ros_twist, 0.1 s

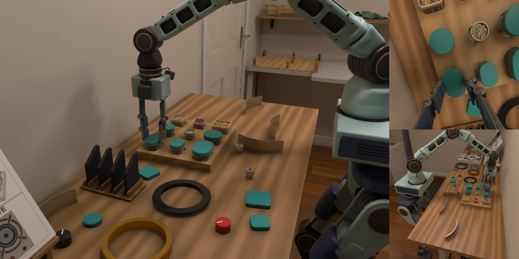R 602 193 68, 0 -1 -100, -100 -1 0, 44. Base. Camera 149 1008 496, 33 -85 -41, -93 -37 0

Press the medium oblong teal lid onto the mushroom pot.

twist: {linear: {x: -0.001, y: 0.000, z: 0.021}, angular: {x: 0.00, y: 0.00, z: 0.00}}
gripper: {position: 0.035}
cmd_vel: {linear: {x: 0.000, y: 0.000}, angular: {z: 0.00}}
